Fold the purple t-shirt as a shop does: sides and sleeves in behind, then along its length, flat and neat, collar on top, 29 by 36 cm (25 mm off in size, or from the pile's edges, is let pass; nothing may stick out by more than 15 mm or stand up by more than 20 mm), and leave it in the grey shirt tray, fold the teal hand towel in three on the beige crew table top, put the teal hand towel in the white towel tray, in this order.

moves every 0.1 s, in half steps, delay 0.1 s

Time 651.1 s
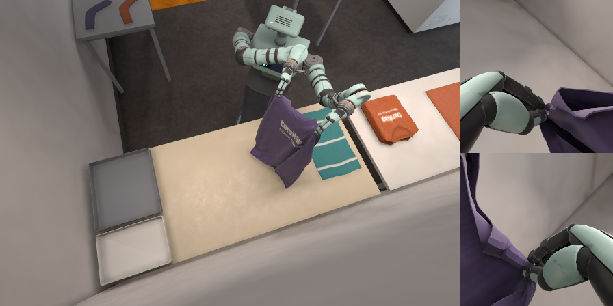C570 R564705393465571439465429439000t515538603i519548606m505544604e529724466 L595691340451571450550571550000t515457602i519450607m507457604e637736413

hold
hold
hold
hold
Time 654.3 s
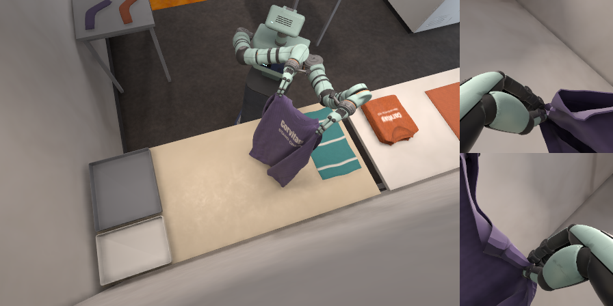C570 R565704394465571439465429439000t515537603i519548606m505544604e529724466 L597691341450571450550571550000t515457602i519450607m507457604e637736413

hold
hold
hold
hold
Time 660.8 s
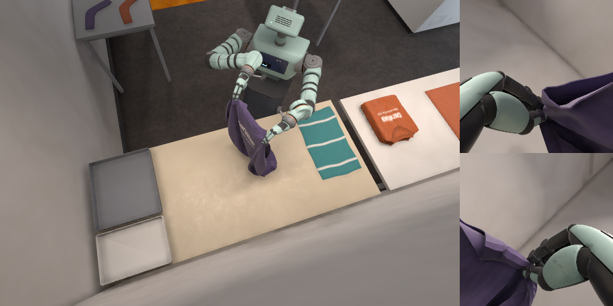C570 R517718396465571439465429439000t515537603i519548606m505544604e487741474 L550720342450571450550571550000t515457602i519450607m507457604e617759411

hold
R495494512500498500500 L506492519500498500500
R490490519502496499500 L510488533502494499500
R488488523e482496516 L511488538502494499500
R487488525500496500500 L511486538500496500500
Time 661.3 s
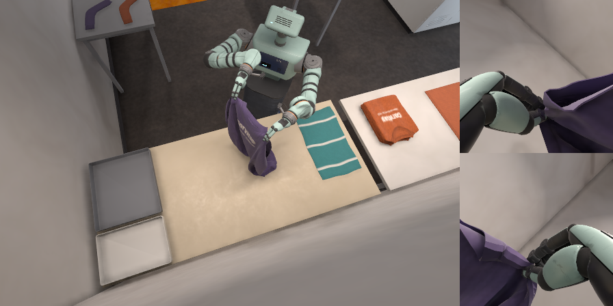C570 R515717399466571438466430438000t515537603i519548606m505544604e485740476 L551719347452571449548570552000t515457602i519450607m507457604e618761411

R487490522500496500500 L511486538502496499500
R490490519502496499500 L511486538502494499500
R490490519502496499500 L511488538502494499500
R491490521502496499500 L513488536502496499500
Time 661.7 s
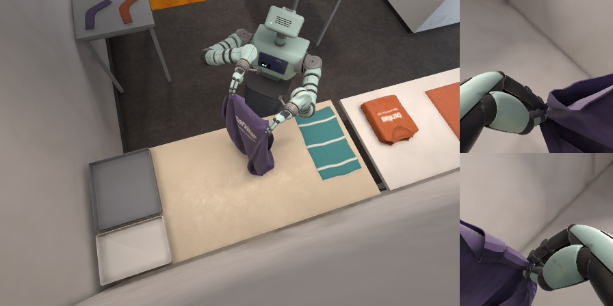C570 R513715402469572438468430436000t515537603i519548606m505544604e481740479 L554717355454572447547570554000t515457602i519450607m507457604e619763411

R490488522500496500500 L511488538502496499500
R488488520500496500500 L510488539502494499500
R490490519502496499500 L510488539502494499500
R490490519502496499500 L510486539502496499500
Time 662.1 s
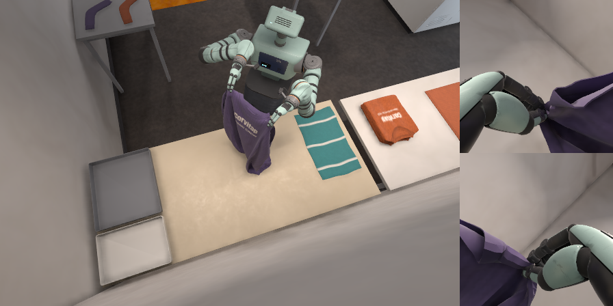C570 R510713407471572437470431434000t515537603i519548606m505544604e478740482 L556714364457572446545569557000t515457602i519450607m507457604e619763411

R493490519 L510486539502496499500
R493488519500496500500 L511488538502494499500
R494488518 L510488539500494500500
R492490518503496500500 L508486540502494499500
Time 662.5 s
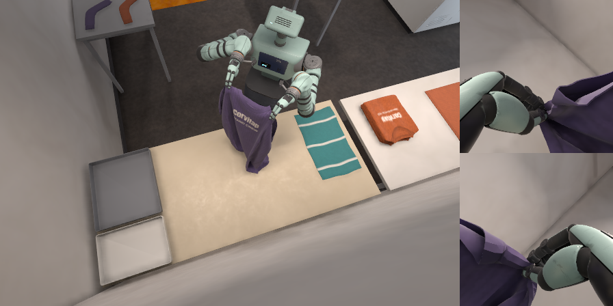C570 R508712410473573437471431433000t515537603i519548606m505544604e476739485 L558713371459573445543569559000t515457602i519450607m507457604e618763411

R492488518503496500500 L510486539502496499500
R492488518502496499500 L508486540502496499500
R493490516500496500500 L508488540502494499500e482494507
R493490516500496500500 L508488540502494499500e482494507
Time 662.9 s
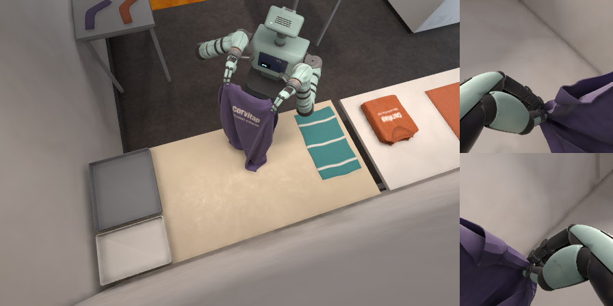C570 R506710413475573437474432432000t515537603i519548606m505544604e473739488 L560710380462573444540568561000t515457602i519449607m506457604e615761412

R494490518502496499500 L510488542502494499500e482492507
R496490517502496499500 L508488540502494499500
R495488515500496500500 L508486540502494499500
R496490514500496500500 L508488538
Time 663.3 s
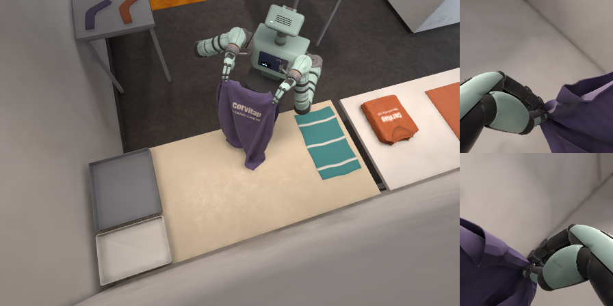C570 R505708416478574436475433430000t515537603i519548606m505544604e471738490 L561708388465574443538567563000t515457602i519449607m506457604e611759413

R499492511 L507490523
L503494510500498500500
hold
hold
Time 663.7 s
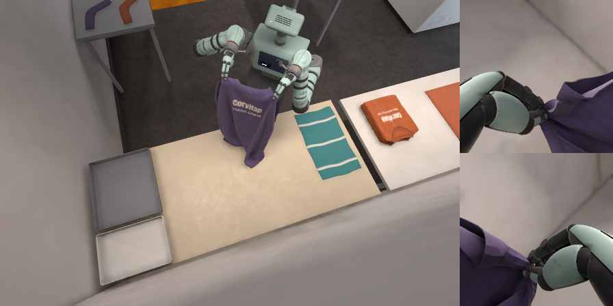C570 R504708417478574436476433430000t515537603i519548606m505544604e471738491 L562707391465574442538567564000t515457602i519449607m506457604e609758414

hold
hold
R503496503 L504498502
R504496502 L507498502
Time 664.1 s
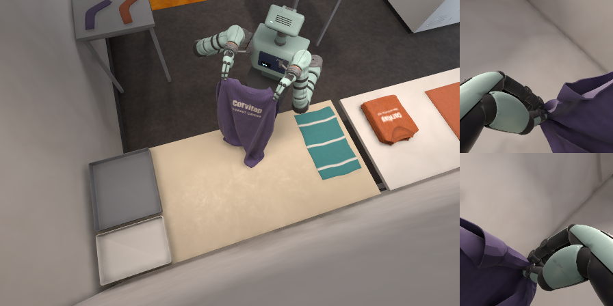C570 R504708417478574436476433430000t515537603i519548606m505544604e471738491 L562708390465574442538567564000t515457602i519449607m506457604e609758414

hold
hold
hold
hold
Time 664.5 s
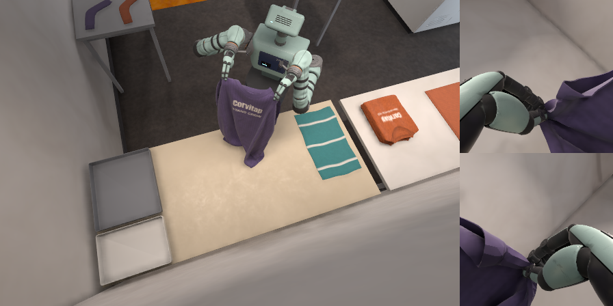C570 R505708417478574436476433430000t515537603i519548606m505544604e471738491 L562708390465574442538567564000t515457602i519449607m506457604e609758414

hold
hold
B499497503
B497490508
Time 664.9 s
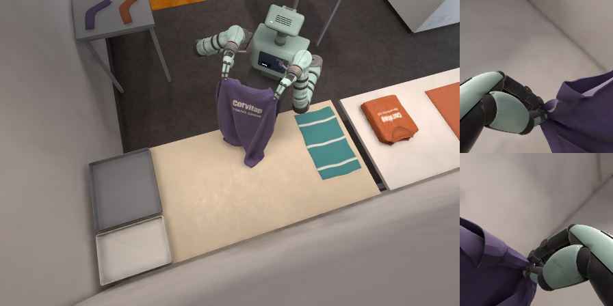C570 R505708417479574436476433430000t515537603i519548606m505544604e471738491 L563708390466574442537567564000t515457602i519449607m506457604e609758414

B494483513
B492476518
B491469522
B490463527
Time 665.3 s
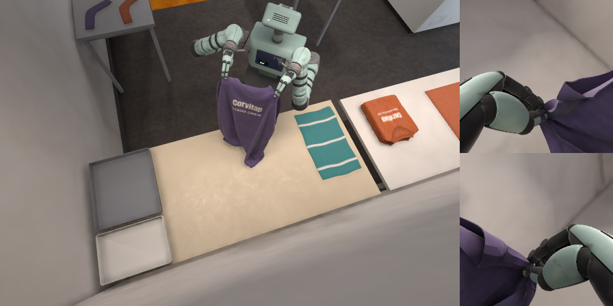C570 R503708420482574435480433429000t515537603i519548606m505544604e464738492 L562708396469574441534567566000t515457602i519449607m506457604e607758423

L495498504 B488458532
B486452536
B485447539
B484443542
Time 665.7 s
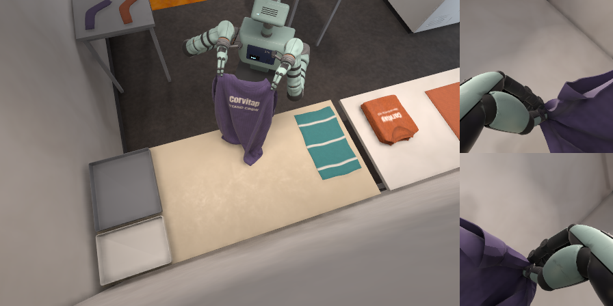C570 R498708424489574434488433427000t515538603i519548606m505544604e452738492 L559708407475574438526567569000t515457602i519449607m506457604e601758439

B483440545
B482437547
B482434549
B482433550
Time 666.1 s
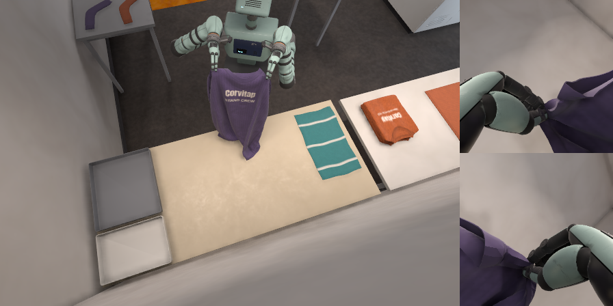C570 R490708430499574433499433426000t515538603i519548606m505544604e435738490 L553708423485574435516567572000t516457602i519449607m506457604e590758460

B482433550
B482433550
B482434549
B482435548
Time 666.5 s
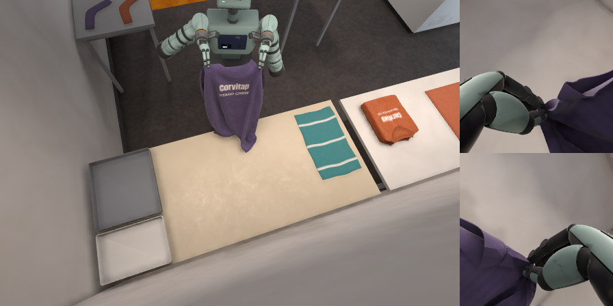C570 R480708435511574434511433427000t515538603i519548606m505543604e418738486 L543708439496574433503567574000t516457602i519449607m506458604e576758479

B483438546
B484441544
B484445541
B485449538
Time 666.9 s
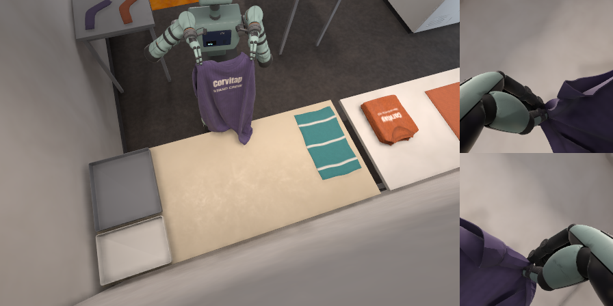C570 R471708438520574436521433429000t516538603i519548606m505543604e403738479 L533708450506574433494567574000t516457602i519449607m506458604e560758495

B487454534
B489460530
B490466525
B492473520
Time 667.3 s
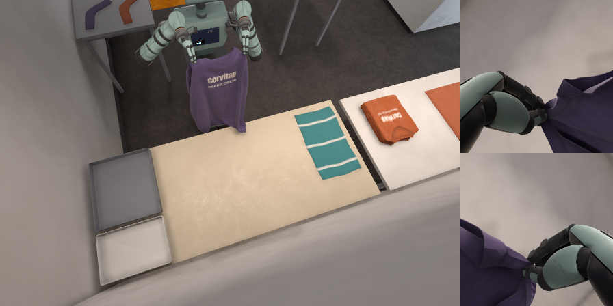C570 R465708439525574438527433431000t516538603i519548606m505543604e393738474 L526708456511574434487567573000t516457602i519448607m506458604e549758505

B494479516
B496486511
L504498505500500500500 B498493505
hold
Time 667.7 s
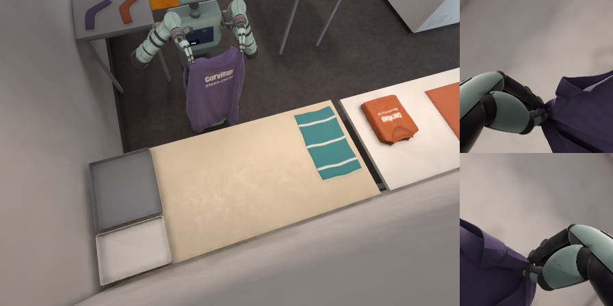C570 R464708439527574438529433432000t516538603i519548606m505543604e390738471 L524708458513574434485567573000t516457602i519448607m506459603e544758508

hold
hold
hold
hold
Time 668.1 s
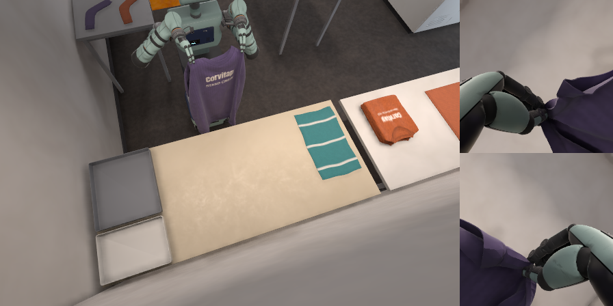C570 R465708439527574438529433432000t516538603i519548606m505543604e390738472 L525708458513574434485567573000t516457602i519448607m506459603e544758507

hold
hold
hold
hold
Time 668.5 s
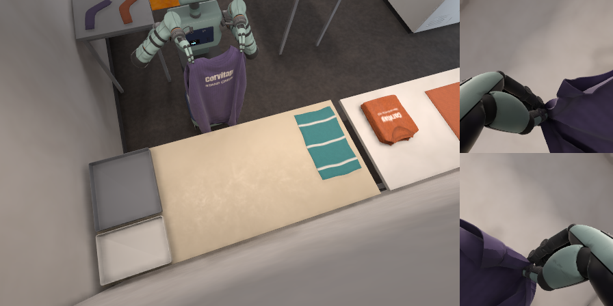C570 R464708439527574438529433432000t516538603i519548606m505543604e390738472 L525708458513574434485567573000t516457602i519448607m506459603e544758507

hold
hold
hold
hold
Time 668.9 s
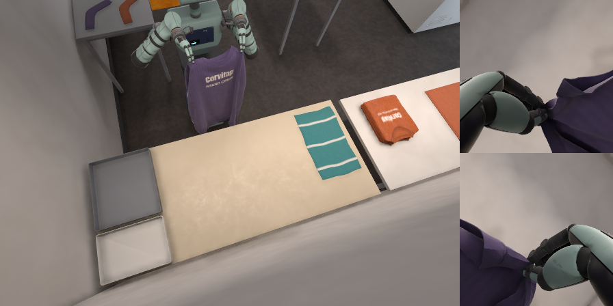C570 R464708439527574438529433432000t516538603i519548606m505543604e390738472 L525708458513574434485567573000t516457602i519448607m506459603e544758507

hold
hold
hold
hold
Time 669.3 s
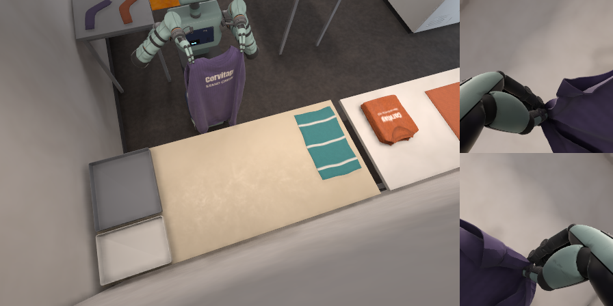C570 R464708439527574438529433432000t516538603i519548606m505543604e390738472 L525708458513574434485567573000t516457602i519448607m506459603e544758507

hold
hold
hold
hold
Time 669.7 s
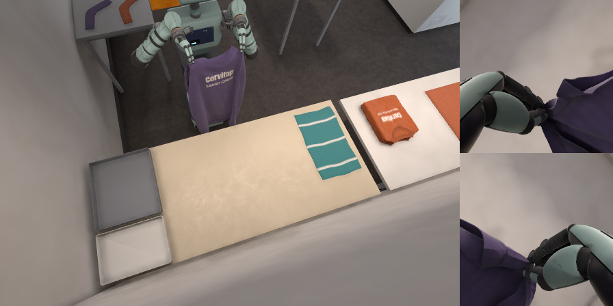C570 R464708439527574438529433432000t516537603i519548606m505543604e390738472 L525708458513574434485567573000t516457602i519448607m506459603e544758507

hold
hold
hold
hold
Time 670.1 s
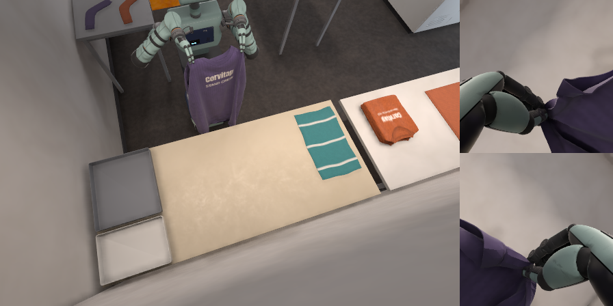C570 R464708439527574438529433432000t516537603i519548606m505543604e390738472 L525708458513574434485567573000t516457602i519448607m506459603e544758507

hold
hold
hold
hold
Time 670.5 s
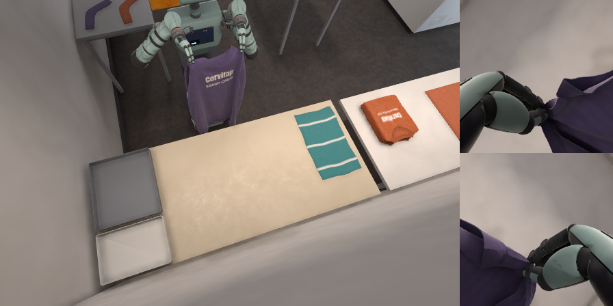C570 R464708439527574438529433432000t516537603i519548606m505543604e390738472 L525708458513574434485567573000t516457602i519448607m506459603e544758507

hold
hold
hold
hold
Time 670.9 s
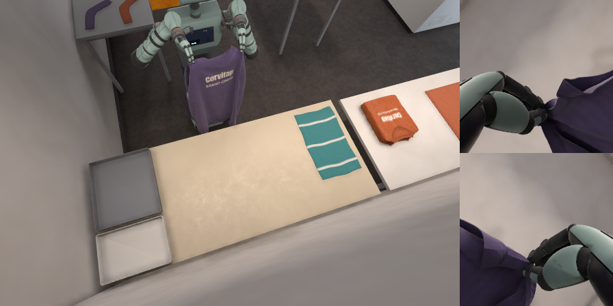C570 R464708439527574438529433432000t516537603i519548606m505543604e390738472 L525708458513574434485567573000t516457602i519448607m506459603e544758507

hold
hold
hold
hold
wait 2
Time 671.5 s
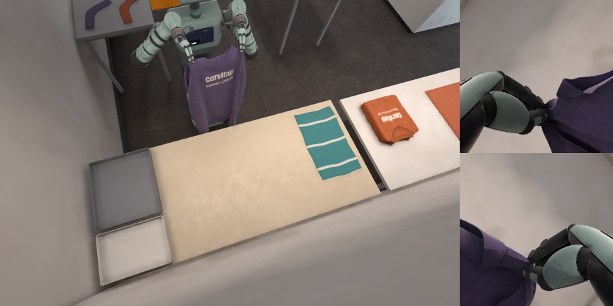C570 R464708439527574438529433432000t516537603i519548606m505543604e390738472 L525708458513574434485567573000t516457602i519448607m506459603e544758507

hold
hold
hold
hold
R500502503 L500502503
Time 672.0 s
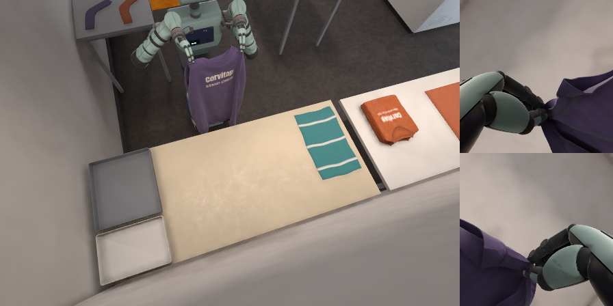C570 R464708439527574438529433432000t516537603i519548606m505543604e390738472 L525708458513574434485567573000t516457602i519448607m506459603e544758507

R501516502e496514498 L501516502e499520493
R502532499e495524494 L502532499e495538485
R502542496501500502500e497538490 L502544496e492548481
R500548497e494540490 L502548499501500502500e492554481
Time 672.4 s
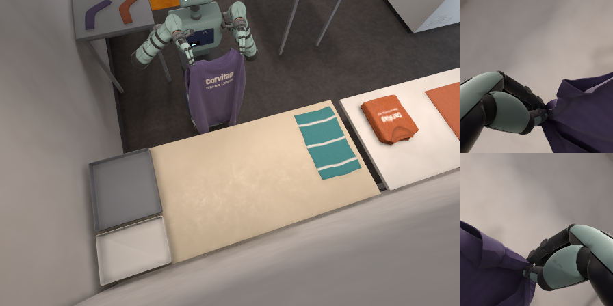C570 R465714439526574438529433432000t516537603i519548606m505543604e388743470 L525714458513574434485567573000t516457602i519448607m506459603e543766505

R501552502e491542489 L501550502e492556481
R500540506e495536491 L500542506e490548479
R500536506e497536490 L498538507e487546479
R500532506e499534490 L500532506e485542479
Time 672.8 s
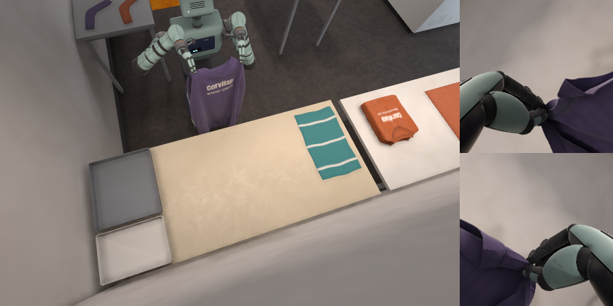C570 R465725438526575439529433431000t516537603i519548606m505543604e387752468 L525726457512575435485566573000t516457602i519448607m506459603e540778500

R501530504e499532490 L500530506e482538479
R501532504e499532490 L500532506e475542477
R498532504e498532491 L500530506e500536482
R498530507e496530493 L498530507499500498500e565516499
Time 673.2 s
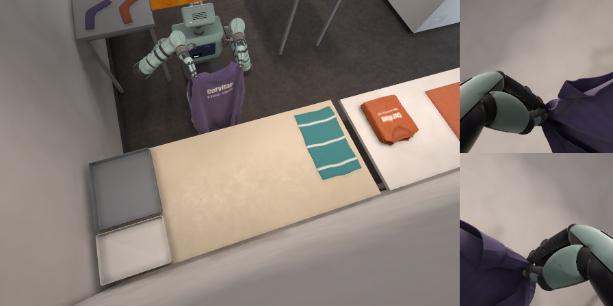C570 R465734438526575439529433431000t516537603i519548606m505543604e386758467 L525734457512575435485566573000t516457602i519448607m506459603e537786495

R501524510e499528493 L499524511e602496515
R502508511499500498500e500518497 L502510514e604472532
R499494511e497502503 L502496514500500500500e579466537
Le534484521
